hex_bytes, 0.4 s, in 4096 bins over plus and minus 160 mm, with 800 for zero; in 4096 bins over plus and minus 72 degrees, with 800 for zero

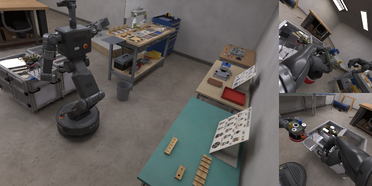R -724 867 2117, -8 90 -42, -98 0 20, 20, tips 15 29 124, 24 64 125, 6 65 125, -10 40 66, -22 39 59. L -864 894 1924, 45 9 89, 89 0 -45, 59, tips 14 -15 128, 26 -92 128, 2 -86 131, -13 -118 118, -30 -109 99. Base. Camera 1840, 8 56 82, 99 -14 0

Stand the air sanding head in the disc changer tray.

8067FB7FF800800800CA28008008008008008008008008008008008008008008008028067FC8008008008AD80080080080080080080080080080080080080080080093D851874
